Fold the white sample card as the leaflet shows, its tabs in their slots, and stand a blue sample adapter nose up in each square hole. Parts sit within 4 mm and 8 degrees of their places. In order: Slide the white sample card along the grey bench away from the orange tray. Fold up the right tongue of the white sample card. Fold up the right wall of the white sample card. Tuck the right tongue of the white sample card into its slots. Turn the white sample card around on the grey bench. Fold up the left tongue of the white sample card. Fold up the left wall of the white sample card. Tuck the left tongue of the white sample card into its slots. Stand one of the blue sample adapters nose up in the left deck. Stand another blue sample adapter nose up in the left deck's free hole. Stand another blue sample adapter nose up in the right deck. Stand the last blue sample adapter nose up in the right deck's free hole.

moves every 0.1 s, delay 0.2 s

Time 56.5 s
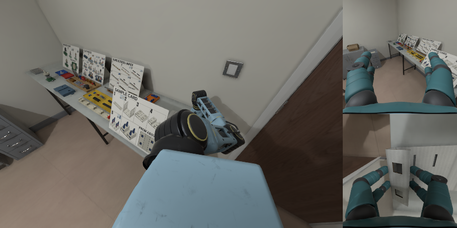C544 R548656388502600499414502551040t519471630i519527630m481528630r481472630e559599314 L399535214452507587588506548112t519566631i519434631m481434631r481566631e466562109 E420544

R511486493i500510501m500511501r500489501
R510481494r500494500
R508481495501500501500m500503500
Ri500501500m500500499
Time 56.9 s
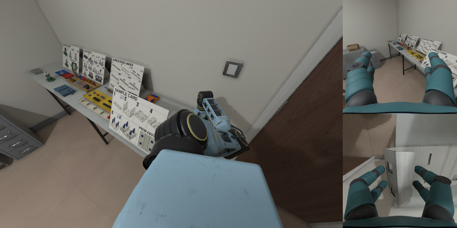C544 R551652387494600503413493549062t519461631i519539631m481540631r481460631e561599309 L399535214452507587588506548112t519566631i519434631m481434631r481566631e466562109 E420544

Rm500499500r500501500
hold
R500499500
hold
